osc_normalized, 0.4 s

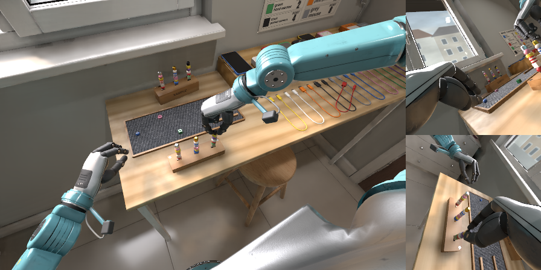R 438 -226 100, -1 1 -100, 60 80 0, 1, tips 15 34 124, 16 56 125, 7 45 65. L 519 22 53, 49 -64 -59, -54 30 -78, 2, tips 15 -38 124, 21 -55 125, 4 -56 125. Base. Camera 167 -36 522, 52 -29 -80, -49 -87 0

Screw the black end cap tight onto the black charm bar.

[-0.002, -0.001, -0.001, -0.002, -0.006, -0.453, 1.00, 0.006, 0.010, -0.004, 0.002, -0.006, -0.002, 0.000, 0.000, -0.007, 0.000, 0.000, 0.000, 0.000, 0.000, 0.000, 0.95, 0.000, 0.000, 0.000, 0.000, 0.000, 0.000, 0.000, 0.000, 0.000, 0.000, 0.000, 0.000]
